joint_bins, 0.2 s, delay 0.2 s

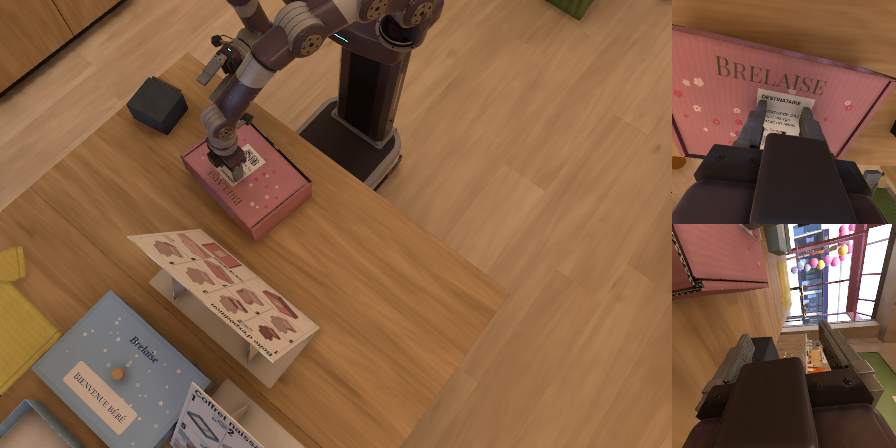R joints -10 29 84 85 7 -98 -88, 438 -151 147, 98 5 -17, 17 1 98, 94. L joints -17 58 25 50 0 45 10, 564 35 98, 3 0 -100, -12 -99 0, 48. Torso joints 806. Base. Camera 923 621 1355, -31 -20 -93, -63 78 4

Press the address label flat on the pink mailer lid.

128 128 128 128 128 128 128 255 133 122 133 130 124 105 125 202 128 128 128 128
